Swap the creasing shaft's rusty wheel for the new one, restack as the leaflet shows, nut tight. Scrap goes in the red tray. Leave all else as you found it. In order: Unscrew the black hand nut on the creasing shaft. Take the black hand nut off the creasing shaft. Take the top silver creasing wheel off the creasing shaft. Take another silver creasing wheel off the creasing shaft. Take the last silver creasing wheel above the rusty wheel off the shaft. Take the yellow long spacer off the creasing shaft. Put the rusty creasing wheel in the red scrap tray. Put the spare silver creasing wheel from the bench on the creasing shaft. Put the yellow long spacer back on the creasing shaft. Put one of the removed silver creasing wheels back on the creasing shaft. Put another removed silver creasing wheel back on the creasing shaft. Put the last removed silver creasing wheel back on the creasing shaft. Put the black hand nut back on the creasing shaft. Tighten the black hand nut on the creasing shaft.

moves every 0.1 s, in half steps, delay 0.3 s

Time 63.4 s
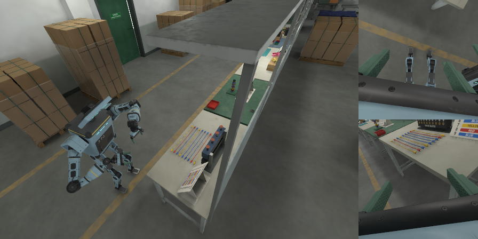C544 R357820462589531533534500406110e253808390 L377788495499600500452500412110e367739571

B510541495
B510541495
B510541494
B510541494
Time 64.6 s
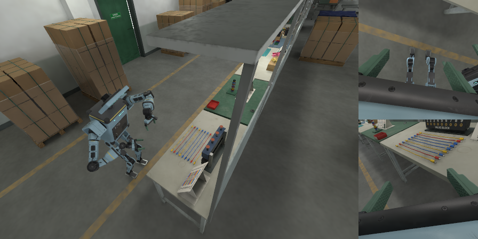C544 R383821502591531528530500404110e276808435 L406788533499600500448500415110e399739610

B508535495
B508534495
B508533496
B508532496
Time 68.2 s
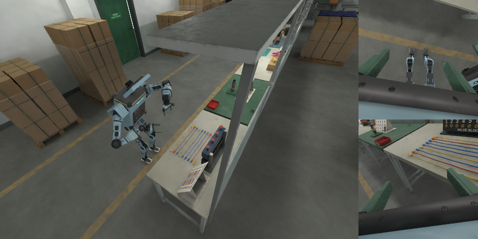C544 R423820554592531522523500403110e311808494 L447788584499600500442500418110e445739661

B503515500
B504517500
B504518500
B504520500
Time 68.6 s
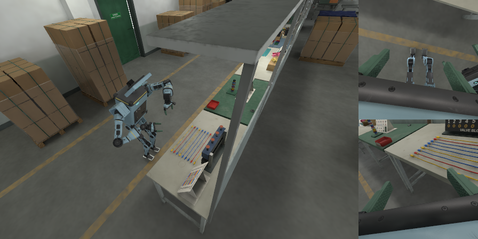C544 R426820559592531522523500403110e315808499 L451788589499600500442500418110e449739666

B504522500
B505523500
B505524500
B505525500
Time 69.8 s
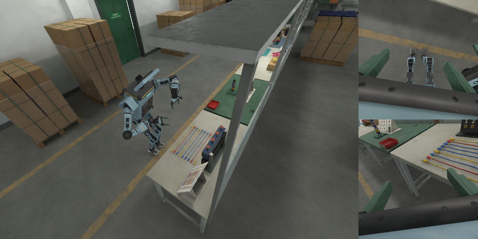C544 R446820585592531522523500403110e335808525 L471788615500600500442500418110e469739692

B507536500
B507537500
B508537500
B508538500
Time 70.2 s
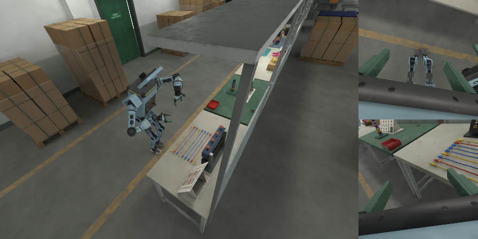C544 R455820597592531522523500403110e344808537 L480788627500600500442500418110e478739704

B508539500
B508539500
B508539501
B508540501
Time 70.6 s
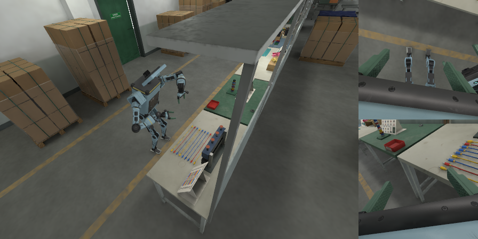C544 R466821611592531522523500403110e354808551 L490788641499600500442500418110e488739718

B509541500
B509541500
B509541500
B508541500
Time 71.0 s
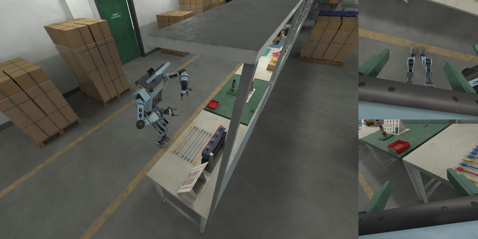C544 R476820625592531522523500403110e365808565 L501788655500600500443500418110e499739732

B508542500
B509542500
B509542500
B509541500
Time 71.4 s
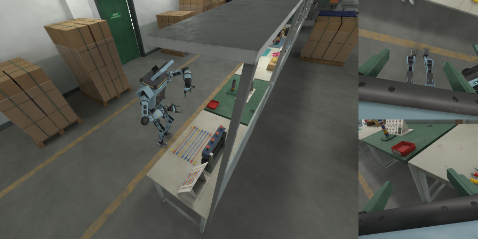C544 R487820639592531522523500403110e376808579 L512788669499600500443500418110e510739746

B508541501
B508541501
B508541500
B509541500
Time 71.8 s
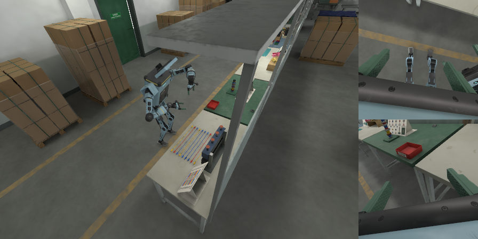C544 R499820654592531522524500403110e387808594 L523788684499600500443500418110e521739761

B509540500
B508540500
B508539500
B508539500
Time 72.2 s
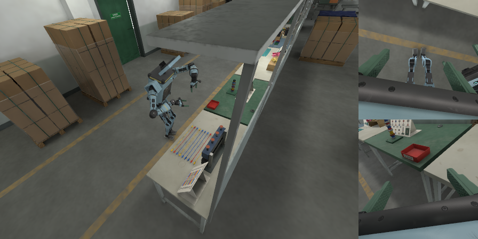C544 R510820668592531522524500403110e398808608 L534788699499600500443500418110e532739775

B508538500
B508537500
B507536501
B507535501
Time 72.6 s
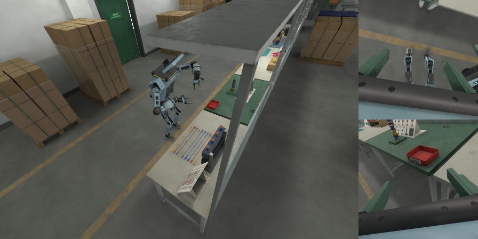C544 R520820682592531522524500403110e409808622 L544788712499600500443500418110e542739789

B507535500
B507534500
B507533500
B507531500
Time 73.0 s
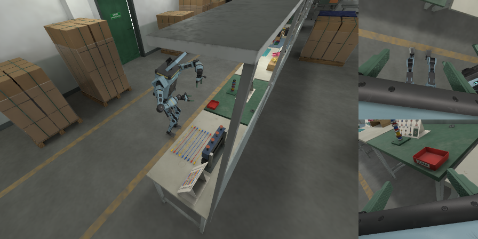C544 R529820695592531523524500403110e418808634 L553788725500600500443500418110e551739802

B506530500
B506529500
B506528500
B506527500
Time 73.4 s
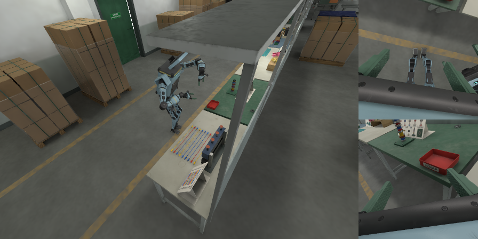C544 R538820706592531523524500403110e427808645 L562788736499600500443500418110e560739813

B505526500
B505524500
B505522500
B504521500
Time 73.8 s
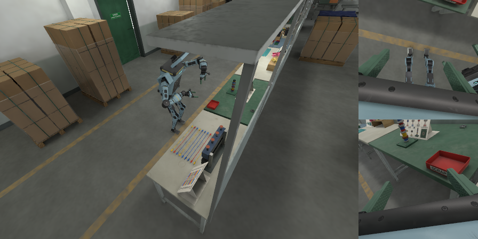C544 R545820715592531523524500403110e434808655 L569788746499600500443500418110e567739822

B504520500
B504519501
B503517501
B503515500
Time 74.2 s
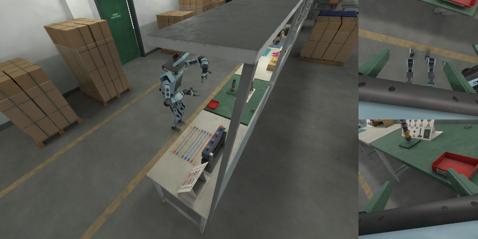C544 R551820723592531523524500403110e440808662 L575788753499600500443500418110e573739830

B503513500
B503512500
B502511500
B502509500
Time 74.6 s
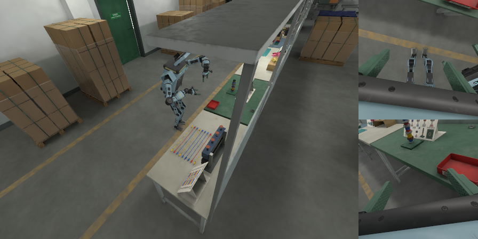C544 R555820729592531523524500403110e444808668 L579788759499600500443500418110e577739835

B501507500
B501505500
B501504500
hold
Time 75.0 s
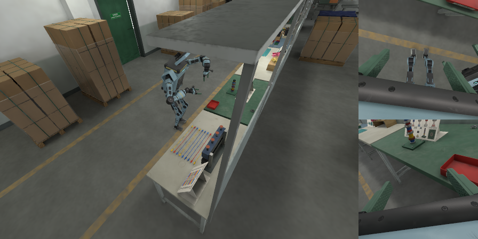C544 R557820732592531523524500403110e446808671 L582788762499600500443500418110e579739839

B501501500
B502503500
B505507500
B508511500
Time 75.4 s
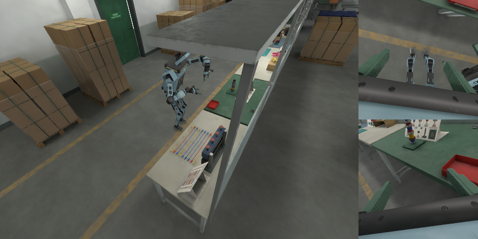C544 R558820733592531523524500403110e447808672 L582788763499600500443500418110e580739840

B511515500
B514519500
B516523499
B518526499
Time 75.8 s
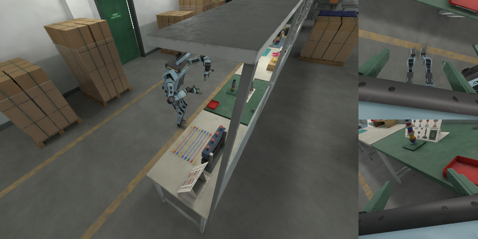C544 R562820735592531523524500403110e452808675 L587788765500600500443500418110e584739842

B520529500
B522531500
B524533500
B526535499
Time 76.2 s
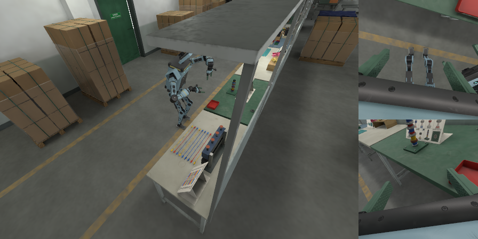C544 R574820742592531523524500403110e463808681 L598788772500600500443500418110e596739849

B527537499
B527538500
B527539500
B528539500
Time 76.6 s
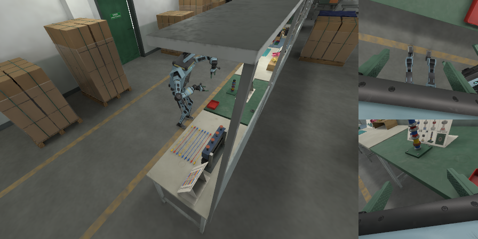C544 R590820750592531522524500403110e479808690 L615788780500600500443500418110e612739857

B528538499
B528538500
B527537500
B526536500
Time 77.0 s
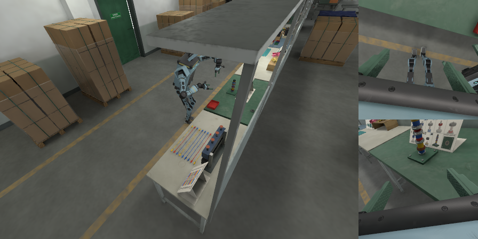C544 R608820760592531522524500403110e497808700 L633788791499600500443500418110e630739867

B524534499
B522532499
B521529500
B519526500
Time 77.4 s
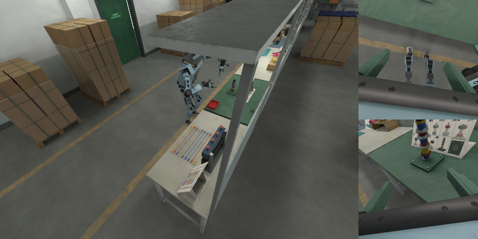C544 R625820770592531522523500403110e514808709 L650788800499600500443500418110e647739876

B517523500
B514520500
B512517500
B509513500
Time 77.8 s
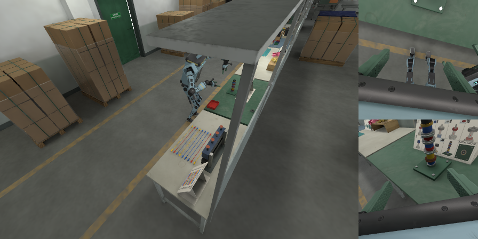C544 R638821776592531522523500403110e526808716 L662788806499600500443500418110e660739883

B506508500
B503504500
L497500497501500498500
hold
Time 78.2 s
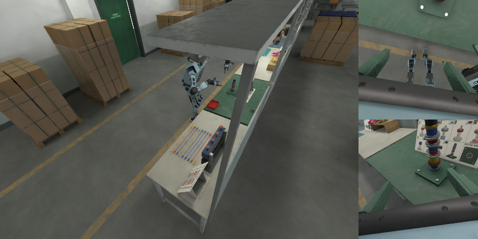C544 R644821780592531522523500403110e532808720 L668788810499600500443499418110e666739887

hold
hold
hold
B504498502
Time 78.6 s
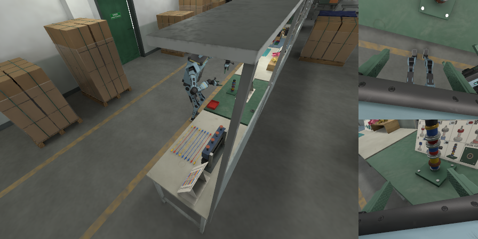C544 R644820780592531522523500403110e533808720 L668788810500600500443500418110e666739887

B514494506
B528488512
B540483518
B549479522
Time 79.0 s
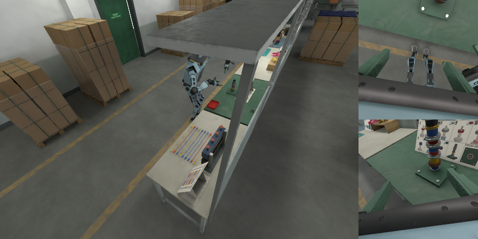C544 R644820780592531523524500403110e533808719 L669788810500600500443500418110e666739886

B552478524
B549480522
B541483519
B529488513
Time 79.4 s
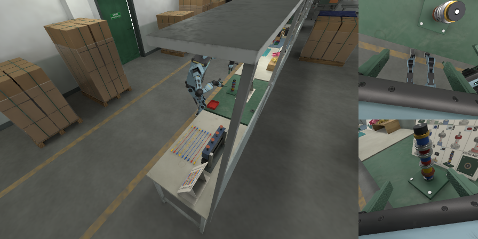C544 R664821769591531528530500405110e557808701 L687788800500600500448500414110e679739877

B514494507
hold
hold
hold
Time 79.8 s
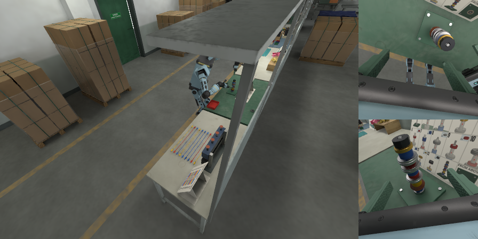C544 R678821762589532532534500406110e574808691 L700789794500600500452500412110e688739871

hold
hold
hold
hold
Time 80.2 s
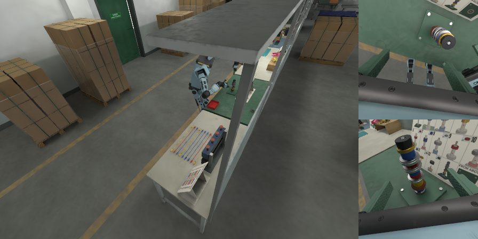C544 R677820763589531532534500406110e573808691 L698788796500600500452500412110e687739872

hold
hold
L497508478500496500489
L493516455500492500478
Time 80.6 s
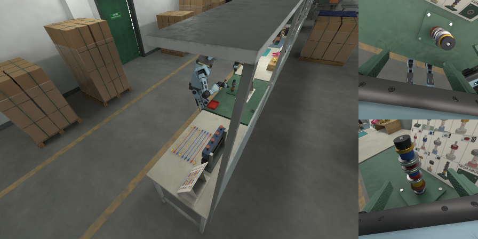C544 R677820763589531532534500406110e573808691 L698788796500600500452500412110e688739872

L490520445500490500500
L491518448500490500483
L492518451500490500500
L493520453500490500492
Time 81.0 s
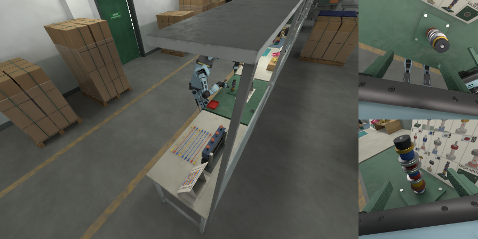C544 R677820763589531532534500406110e573808691 L697791788500600500456500410088e687741864

L494528462498494499500
L496536475498498499492e497514478
L496542482e498516482
L496542482e498518482
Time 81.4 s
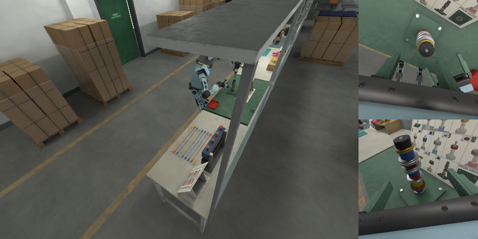C544 R677820763589531532534500406110e573808691 L696796778500600500462500407069e685743855

L498526489
hold
hold
hold
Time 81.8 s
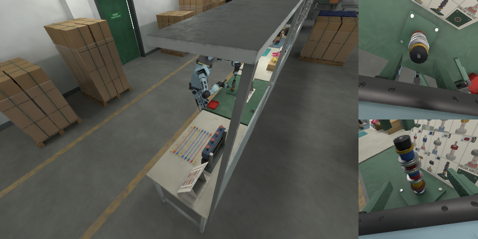C544 R677821763589531532534500406110e573808691 L695804775500600500462500407061e685747851

L500512500500500500503
L498522499500500500496
L498526499
L500524500
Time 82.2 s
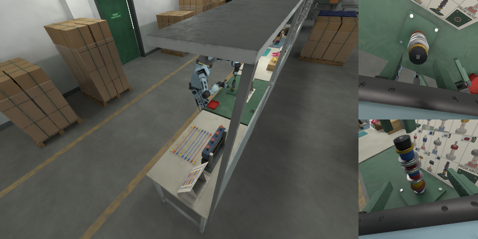C544 R677820763589531532534500406110e573808691 L695804775500600500462500407064e685747851

L499526502500498500500
L497524501
L498514499
L498506499500500500503
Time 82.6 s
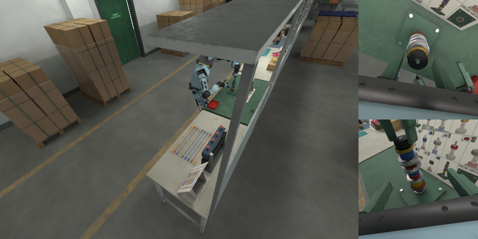C544 R677820763589531532534500406110e573808691 L695810775500600500463500407057e685750851

hold
L500500500500500500495
hold
hold
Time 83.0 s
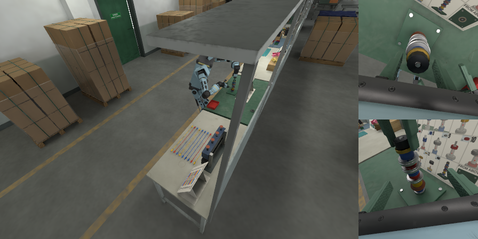C544 R677820763589531532534500406110e573808691 L694812775500600500463500407060e686751851

hold
L500500500500500500496
hold
L500500500500500500496
hold
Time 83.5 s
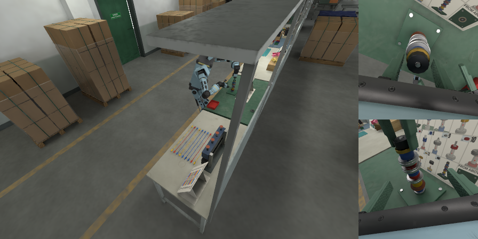C544 R677820763589531532534500406110e573808691 L694812775500600500463500407051e686751851

L500500500500500500496
hold
L500500500500500500496
hold
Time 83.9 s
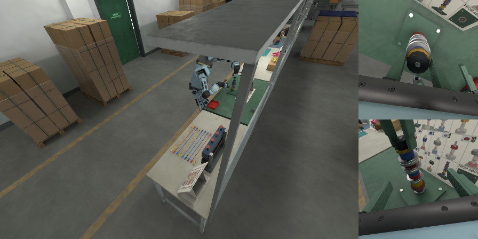C544 R677820763589531532534500406110e573808691 L694812775500600500463500407044e686751851

L500500500500500500496
L500500500500500500505
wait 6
L500500500500500500515
L500500500500500500509
hold
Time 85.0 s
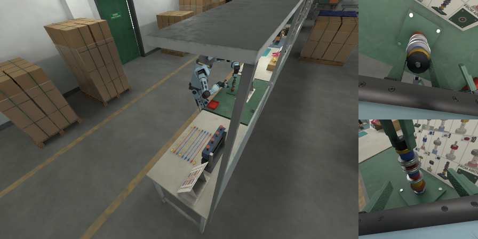C544 R677820763589531532534500406110e573808691 L694812775500600500463500407044e686751851

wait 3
L500498500
L500494500
L500492500
hold
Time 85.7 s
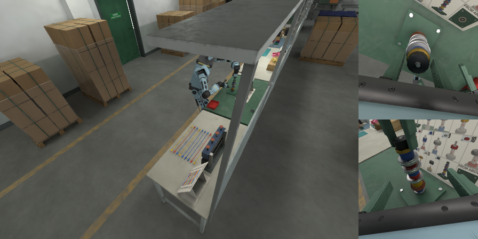C544 R677820763589531532534500406110e573808691 L694812775500600500463500407053e686751851

hold
L500500500500500500460
L500500500500500500460
L500500500500500500460
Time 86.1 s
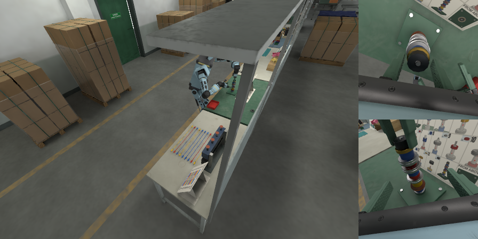C544 R677820763589531532534500406110e573808691 L694811775500600500463500407053e686751851

L501500498500502500490
L501500498500500500490
L501500498500500500490
hold
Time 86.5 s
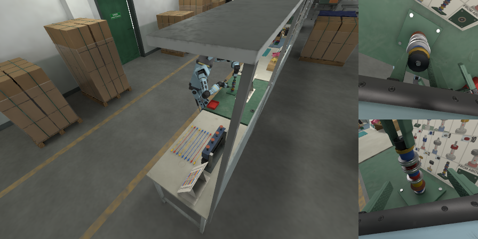C544 R677820763589531532534500406110e573808691 L694811775500600500463500407038e685751851

hold
hold
hold
L501500498500500500505
hold
L500500500
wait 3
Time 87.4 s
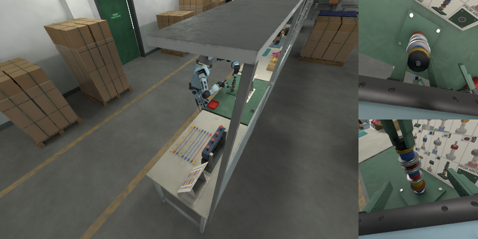C544 R677820763589531532534500406110e573808691 L694811775500600500463500407038e686751851

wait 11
L500500500500494500500
L500500500500482500500
L500500500500470500500
L500500500500466500500
L500500500500466500500
L500500500500466500500
